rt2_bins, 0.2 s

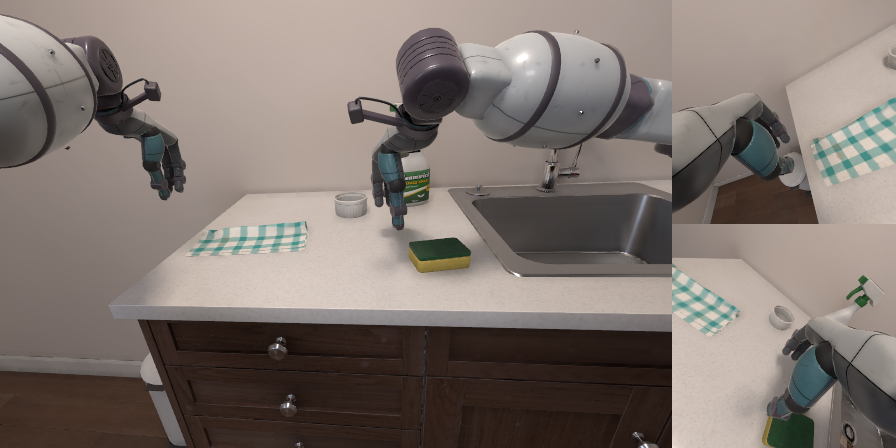R 689 -315 1005, 2 -1 -100, 84 -55 2, 89, tips 21 3 153, 30 112 155, 6 113 154. L 1041 -11 1052, 1 0 -100, -81 59 -1, 27, tips 21 -34 153, 30 -82 155, 6 -81 154. Camera 306 100 1210, 74 -55 -38, -62 -78 -7

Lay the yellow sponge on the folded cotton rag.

0 95 118 126 128 128 129 63 128 128 128 128 128 128 128 128 128 126 136 131 128 128 128 198 128 128 128 128 128 128 128 128 128
